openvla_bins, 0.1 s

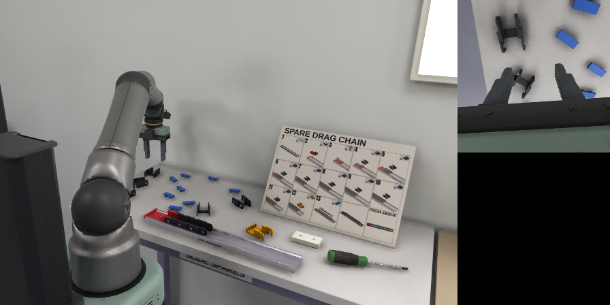R -283 14 1485, -2 95 32, 94 13 -31, 57. Base. Camera 603, 2 -95 -32

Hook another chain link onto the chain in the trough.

123 128 139 128 127 128 133 128 128 128
